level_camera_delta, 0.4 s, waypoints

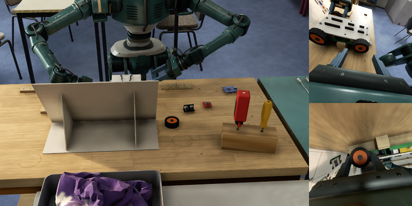R -210 790 1297, 88 47 5, -5 1 100, 56. L 2 777 1454, -89 46 -5, -5 0 100, 74. Base. Camera 844, 0 54 84, 100 0 0

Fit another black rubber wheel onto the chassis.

R507500500500500500490 L500500500 B500500500
